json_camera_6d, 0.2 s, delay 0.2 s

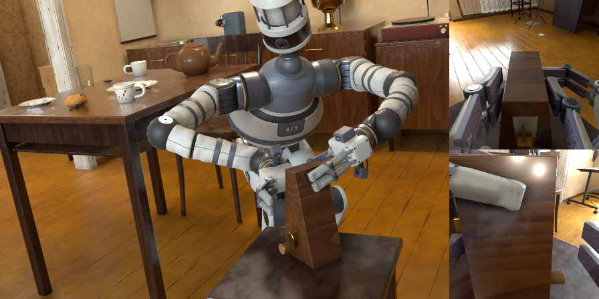R 164 112 1157, 29 35 -89, -95 20 -23, 120. L 183 56 1137, -81 50 -30, -45 -19 87, 50. Camera 1063, -13 -95 -28
{"right": {"position": [0.164, 0.112, 1.157], "rotation": [-0.094, -0.917, -0.388, -0.954, 0.195, -0.229], "gripper": 0.120}, "left": {"position": [0.183, 0.056, 1.137], "rotation": [-0.382, -0.842, -0.379, -0.447, -0.191, 0.874], "gripper": 0.050}}

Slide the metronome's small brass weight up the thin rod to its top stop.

{"right": {"position": [0.163, 0.124, 1.170], "rotation": [-0.094, -0.916, -0.389, -0.953, 0.196, -0.230], "gripper": 0.120}, "left": {"position": [0.183, 0.057, 1.136], "rotation": [-0.383, -0.842, -0.381, -0.448, -0.192, 0.873], "gripper": 0.090}}
